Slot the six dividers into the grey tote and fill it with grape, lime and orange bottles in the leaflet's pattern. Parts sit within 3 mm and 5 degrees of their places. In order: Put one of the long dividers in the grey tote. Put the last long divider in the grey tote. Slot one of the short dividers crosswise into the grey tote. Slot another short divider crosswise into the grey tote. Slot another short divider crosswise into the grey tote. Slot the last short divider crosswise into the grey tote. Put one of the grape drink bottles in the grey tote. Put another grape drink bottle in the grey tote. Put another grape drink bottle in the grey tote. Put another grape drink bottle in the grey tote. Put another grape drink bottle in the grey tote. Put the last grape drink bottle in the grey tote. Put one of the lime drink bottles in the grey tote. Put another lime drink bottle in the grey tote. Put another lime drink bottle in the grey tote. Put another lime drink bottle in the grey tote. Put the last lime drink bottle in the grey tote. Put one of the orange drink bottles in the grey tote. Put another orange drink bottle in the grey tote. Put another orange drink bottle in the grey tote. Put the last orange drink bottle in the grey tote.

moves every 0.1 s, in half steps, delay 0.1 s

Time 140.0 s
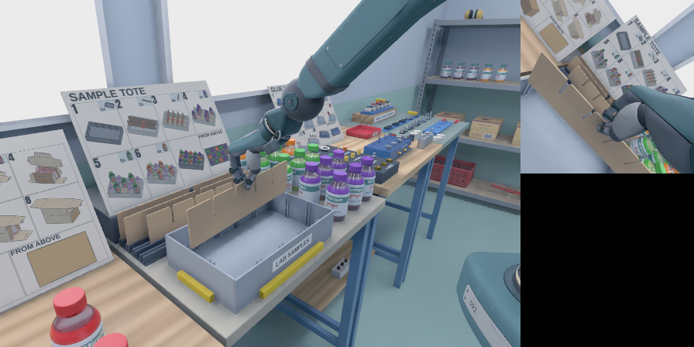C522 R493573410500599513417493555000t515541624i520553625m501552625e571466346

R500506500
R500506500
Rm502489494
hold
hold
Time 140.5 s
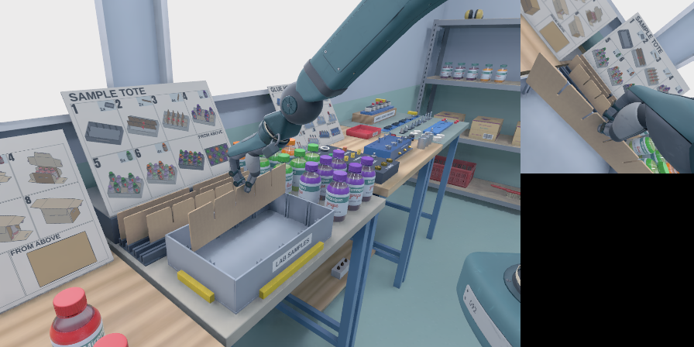C522 R493574410500599513417493555000t514541624i520553624m503553625e570466347

R501496501
R501492501499502501500
R500492500500504503500
R500492500500504503500
R501496499500504503500
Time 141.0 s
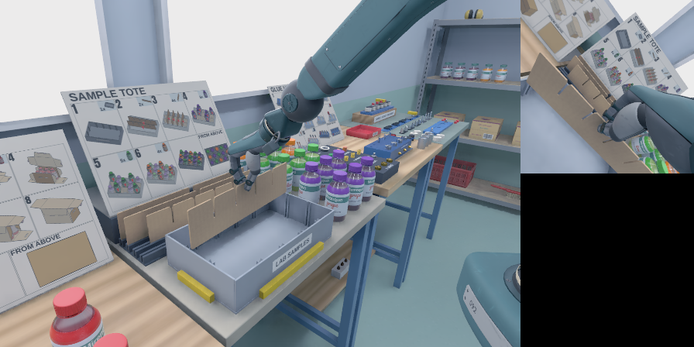C522 R493573410499599513418492556000t514541624i520553624m503552625e570466346

R501498499499504504500
R501498499499504504500
R503498500499504504500
hold
hold
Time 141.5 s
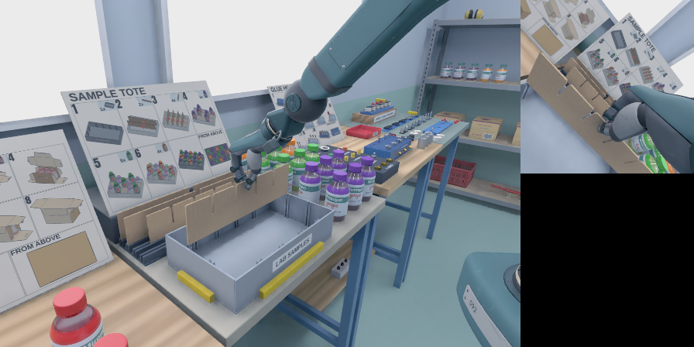C522 R494572410496599512420490559000t514541624i520553624m503552625e571465346

hold
R499498499
R497498497499502501500
R497500497
R499504499
R500506500
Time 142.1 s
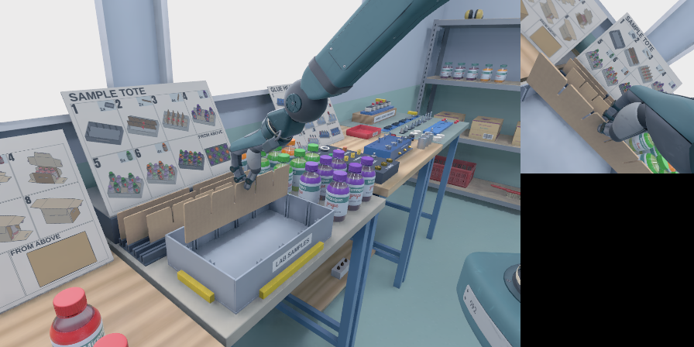C522 R493572410495599511421490560000t514541624i520553624m503552625e571465346

R500506500
R500506500
R501504501
R503500503500502500500
R504500504
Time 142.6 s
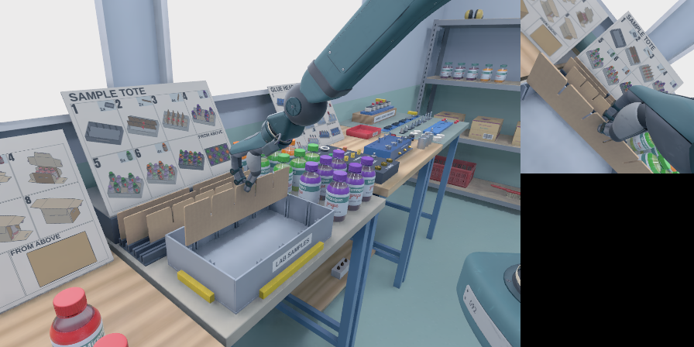C522 R494573410495599511421490561000t514541624i520553624m503552625e571466346

R504502504
R501506501t500526488m502488494
R500508500
R500508500
R500508500
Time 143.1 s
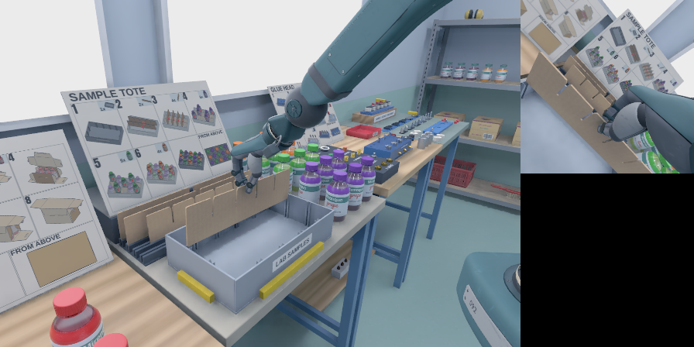C522 R494575410495599511421490561000t514541624i520553624m503552625e570466347

R500508500
R500508500
R499508499
R499510499
R499510499
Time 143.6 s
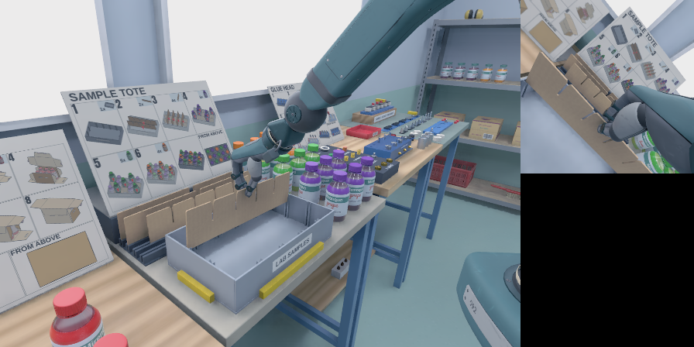C522 R494577410495599511421490561000t514540624i520553624m503552625e569467348

R499510499
R500508497
R501506499
hold
hold
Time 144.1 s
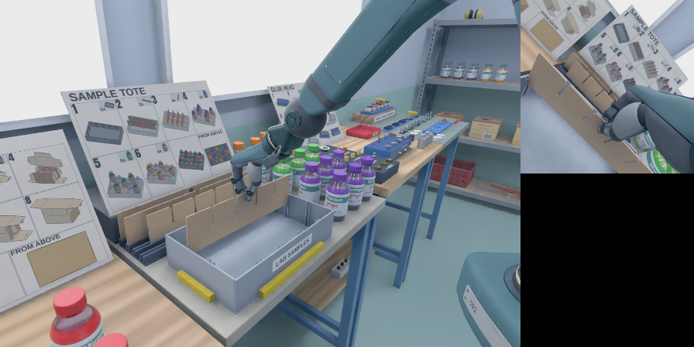C522 R494579410495599511421490561000t514540624i520553624m503552625e568467349

hold
R499502499500498500500
R497508500
R497510500
R499512499
R500512500500498500500
R500510500
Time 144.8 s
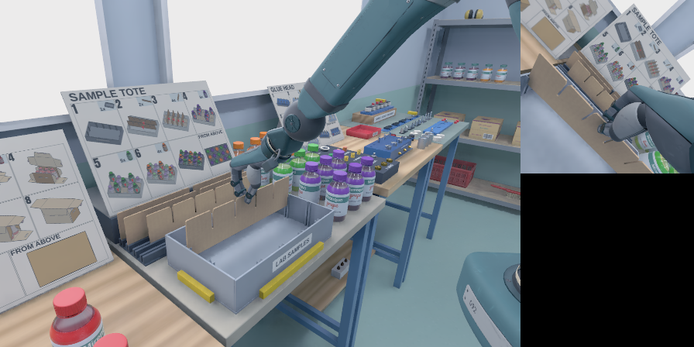C522 R494581410495599511421490560000t514540624i520553624m504552625e567468349

R499510499
R499512499500498500500
R499512499
R499510499
R500510500
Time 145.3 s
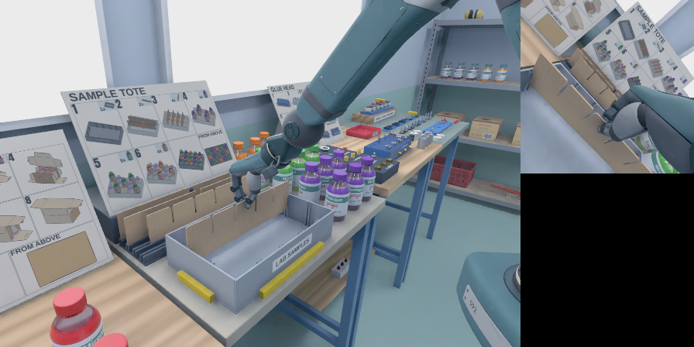C522 R493584410496599511420490559000t514540624i520553624m504552625e565469351

R500510500500498500500
R500510500
R499510499
R500510500
R500512500
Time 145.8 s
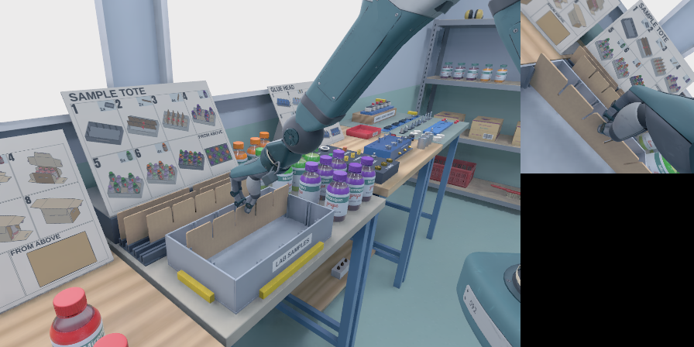C522 R493587410496599512420490559000t514540624i520553624m504552625e564470352

R500512500t501527487i500482492m501488493
R499510499
R499508499501498501500i500482491m503490494
R500506500
R500506500500500500500
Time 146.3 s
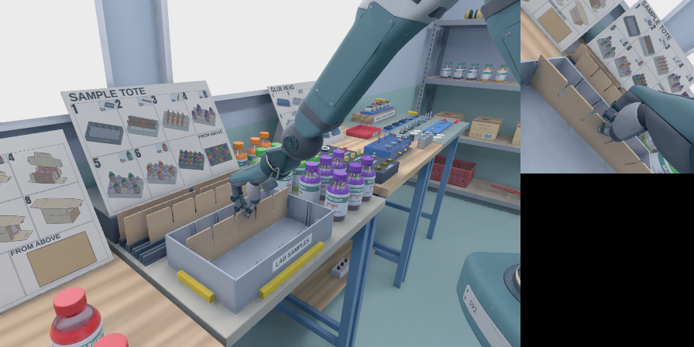C522 R493590410496599512420489559000t514540624i520552625m502552625e562472353

R500506500m501488493
R500506500i499483492m500487492
R500506500m499486491
R500500500i498485493m498485491
Ri496489495m501489494
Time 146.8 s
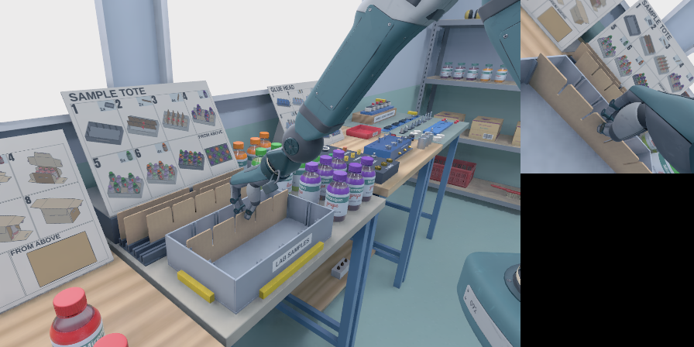C522 R494591410496599512420489559000t515540624i525552625m504551624e562472354

hold
Ri496487494
Ri497485493
hold
Rt501522490i497487494m501491495
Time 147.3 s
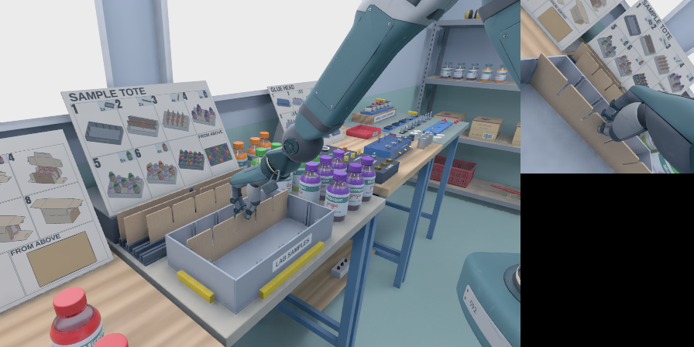C522 R494591410496599512420489559000t514540624i524553625m503552625e562472354

Rt500509497i496495498m500497498
Rt499499500i499501500m500501500
R499500499t500497500i501503500m500503500
Rt500496500i500505500m500505500
Rt500494500i500507500m500508500
